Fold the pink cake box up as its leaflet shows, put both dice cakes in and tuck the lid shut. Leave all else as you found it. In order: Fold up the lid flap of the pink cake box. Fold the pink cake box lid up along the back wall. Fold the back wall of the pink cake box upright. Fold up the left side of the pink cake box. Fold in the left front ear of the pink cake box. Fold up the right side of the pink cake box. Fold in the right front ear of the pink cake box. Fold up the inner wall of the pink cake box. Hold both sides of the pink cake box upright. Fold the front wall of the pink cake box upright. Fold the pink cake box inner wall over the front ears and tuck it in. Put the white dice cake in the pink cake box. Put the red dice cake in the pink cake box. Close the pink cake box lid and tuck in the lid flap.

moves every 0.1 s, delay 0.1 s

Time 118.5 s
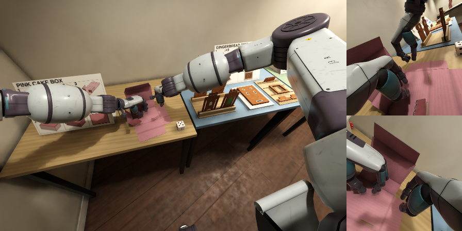C549 R479645403496600507464492593010t521542654i530573654m506573655e590537352 L450653389522596515448525418015t521460653i530424655m506424655e368540288

R511500506495519499500e492499503 L499511498
R510499507495519499500 L500511499
R511501509495519499500 L501511500t499503501
R512501511495519498500 Lt499505501
R513502511495519498500e490500503 Lt499506502
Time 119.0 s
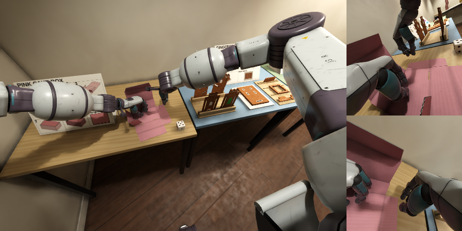C549 R485644406498600499498501600010t521543654i530573654m506573655e587537354 L449655390522597514447523419010t522455652i530424655m506424655e370540291

R510501510495518499500e490499503 Lt499507502
R506501507497511499500 Lt498508502
hold
R500501501500501499500 Lt498509502
hold
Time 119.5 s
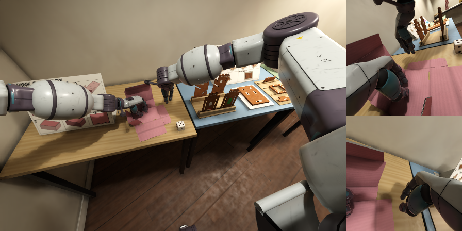C549 R489644409498600493521507598010t521543654i530573654m506573655e584537355 L449655390522597513447523419011t522456652i530424655m506424655e370539291

L501511500t498510502
Rt500499500i500503501m500499499
Rt499487502i498517504m501492493 Lt498511503
R500501502t499467503i495537504m502479470
Rt500456501i495544500m502482452 Lt498512503
